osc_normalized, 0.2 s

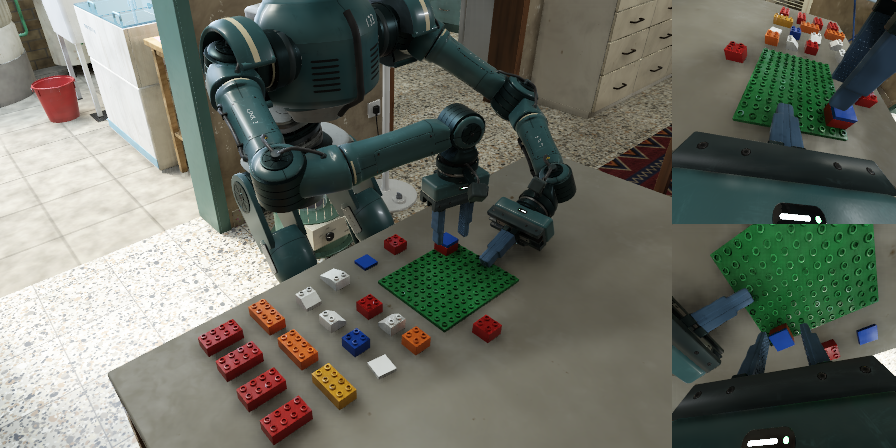R 451 -43 61, 1 -1 -100, -25 -97 0, 44. L 514 -10 21, -1 -92 -40, -100 2 -1, 0. Base. Camera 952 -687 626, -66 50 -56, 63 78 -4

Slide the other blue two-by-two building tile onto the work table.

[-0.080, 0.043, -0.011, 0.002, 0.006, 0.214, 0.19, 0.000, 0.000, 0.000, 0.000, 0.000, 0.000, 1.00, 0.000, 0.000, 0.000]
